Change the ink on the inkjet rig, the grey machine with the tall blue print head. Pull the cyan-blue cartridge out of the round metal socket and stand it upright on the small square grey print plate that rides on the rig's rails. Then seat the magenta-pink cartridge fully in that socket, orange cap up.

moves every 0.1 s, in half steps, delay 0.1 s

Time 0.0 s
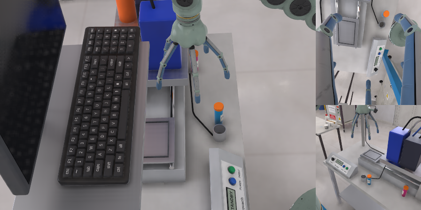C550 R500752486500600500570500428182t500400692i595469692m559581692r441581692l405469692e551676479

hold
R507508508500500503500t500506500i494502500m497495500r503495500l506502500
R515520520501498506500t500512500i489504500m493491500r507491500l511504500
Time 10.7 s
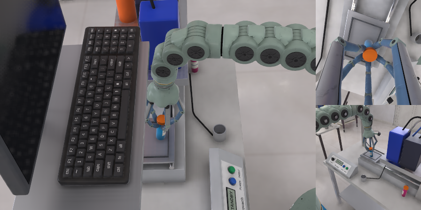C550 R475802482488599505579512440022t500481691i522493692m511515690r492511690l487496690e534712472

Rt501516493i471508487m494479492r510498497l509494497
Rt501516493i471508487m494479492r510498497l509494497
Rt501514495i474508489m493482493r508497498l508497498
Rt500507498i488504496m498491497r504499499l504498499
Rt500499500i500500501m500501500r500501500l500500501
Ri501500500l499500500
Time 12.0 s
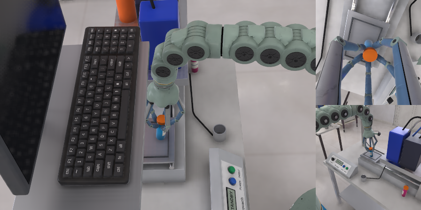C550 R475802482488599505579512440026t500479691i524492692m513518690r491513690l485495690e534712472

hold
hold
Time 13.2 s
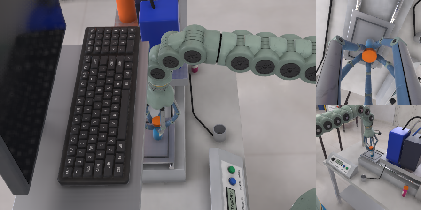C550 R471803481488599505579513440027t500479690i524492692m513518690r490513690l485495690e532718471

Rt500485501i512496499m509512501r489516501l482494501
Rt500486501i510497500m508511501r490514501l483495501
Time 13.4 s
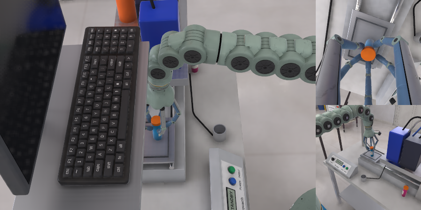C550 R472803481488599505579513440035t500474691i527491692m515520691r488517691l480494690e532718471

Rr494508500
Rt500497500i502499500
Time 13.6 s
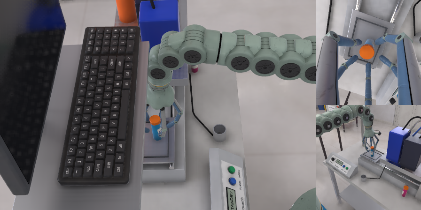C550 R472803481488599505579513440061t500462692i536488692m522530692r479529692l466489691e532718471

Rl498499500
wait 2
R503482500
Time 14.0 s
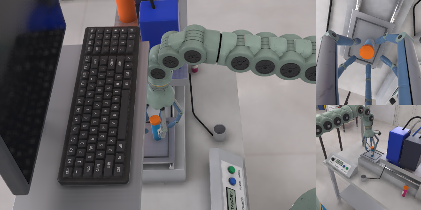C550 R471803481488599505579513440065t500461691i537488692m523531692r477531691l463488691e532718471

R507464503
R523454513499506502500e523442503
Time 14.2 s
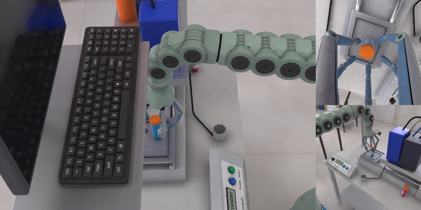C550 R472802482488599505579513440065t500461691i537488692m523531692r477531691l463488691e532717471

R538454526495512503500e539422516
R554462535492516507500e556416532
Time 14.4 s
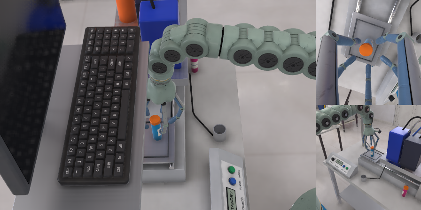C550 R474797483487599505578513439065t500461691i537488692m523531692r477531691l463488691e534711471

R568478547491520508500e567426551
R575490550489522507500
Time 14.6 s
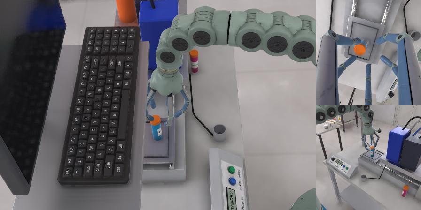C550 R479793487484599503574513434065t500461691i537488692m523531692r477531691l463488691e540701475

R580492554489522507500
R582492561489524507500
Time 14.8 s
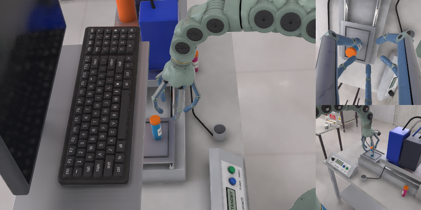C550 R487792491481598500568513428065t500461691i537488692m523531692r477531691l463488691e549694482

R585492563488528508500
R585494570487530510500
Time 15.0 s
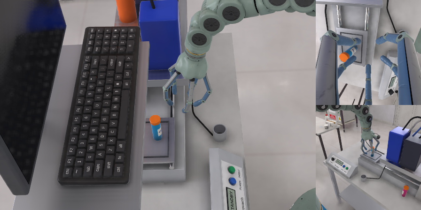C550 R495791497477597499561513422065t500461691i537488692m523531692r477531691l463488691e558689492

R583498579484530510500
R575500586483530512500
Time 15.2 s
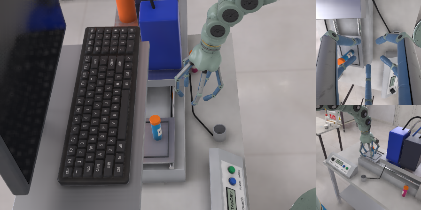C550 R503790503472596497551513415065t500461691i537488692m523531692r477531691l463488691e569685503

R564504593483532512500
R558508598484532510500
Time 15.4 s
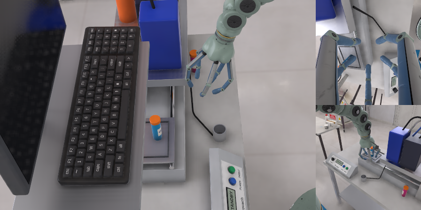C550 R511790511467594495541510409065t500461691i537488692m523531692r477531691l463488691e580685513

R543512603486532512500
R534518604486530512500
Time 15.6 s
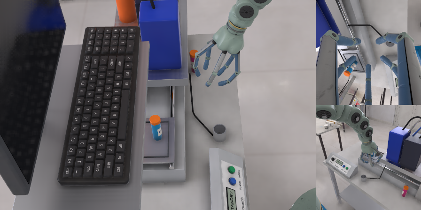C550 R517790521462592494530507405065t500461691i537488692m523531692r477531691l463488691e589686522

R526524605487530510500
R517526606487528510500
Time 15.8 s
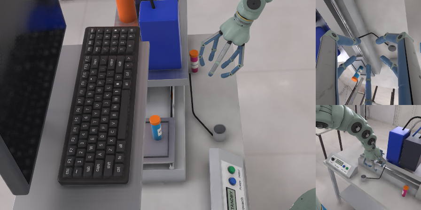C550 R520792532457590494519502402065t500461691i537488692m523531692r477531691l463488691e596691529

R511528604488528511500
R506532605491530511500e497524539
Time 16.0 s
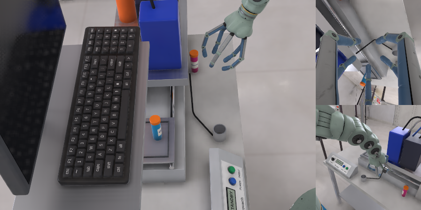C550 R522794543453588493509497400065t500461691i537488692m523531692r477531691l463488691e601697534

R503534605492530509500e478514544
R500542602491528508500e474532536
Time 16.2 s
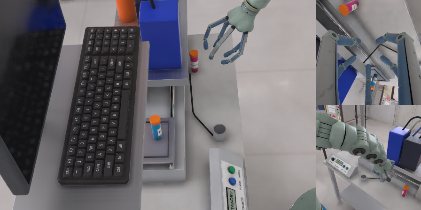C550 R523797554448585494499493400065t500461691i537488692m523531692r477531691l463488691e602701538

R494542600491528511500e471548533
R486546594491528511500e465556528
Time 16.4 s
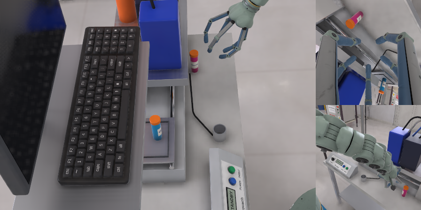C550 R523801565445583496489488401065t500461691i537488692m523531692r477531691l463488691e599704542

R473554576494524508500e452560521
R464556551498516506500e448564510
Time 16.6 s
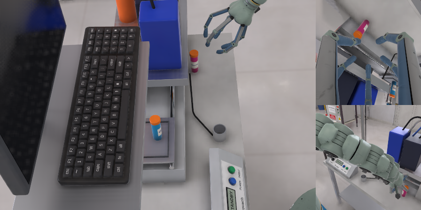C550 R522806575441581498480483403065t500461691i537488692m523531692r477531691l463488691e596710545

R466548527e458552502
R472532513
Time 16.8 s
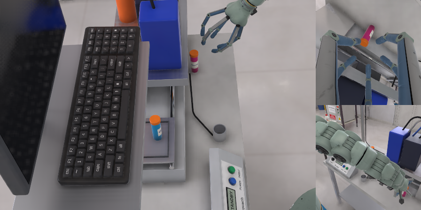C550 R519812581439579499475480405065t500461691i537488692m523531692r477531691l463488691e590718547

R484518500502502501500
hold
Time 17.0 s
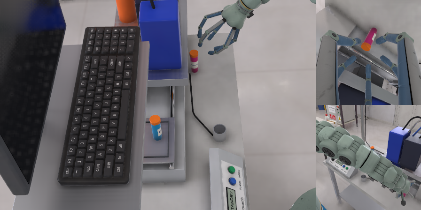C550 R516816583439579500474481405065t500461691i537488692m523531692r477531691l463488691e586722547

R497500497
hold
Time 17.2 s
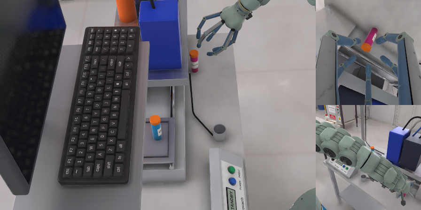C550 R515816583438579501474481405065t500461691i537488692m523531692r477531691l463488691e586722547

hold
R497502500
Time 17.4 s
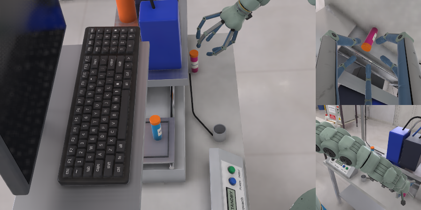C550 R515816583438579501474481405065t500461691i537488692m523531692r477531691l463488691e586722547

R489514501
R479526501
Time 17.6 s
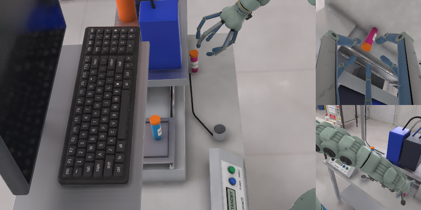C550 R515816583438579501474481405065t500461691i537488692m523531692r477531691l463488691e585723547

R474534500
R470536502
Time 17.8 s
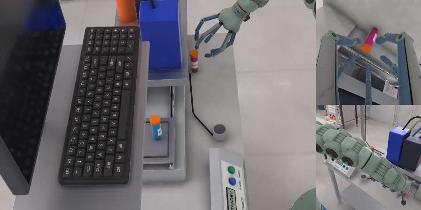C550 R513819583439579501474481405065t500461691i537488692m523531692r477531691l463488691e583726547

R470536502
R470536499
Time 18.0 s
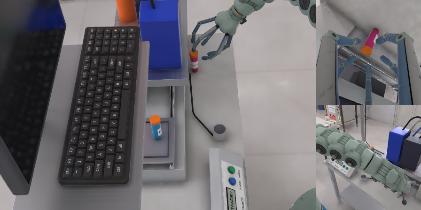C550 R510822584439579501474481405065t500461691i537488692m523531692r477531691l463488691e579730546

R473530502
R480526502
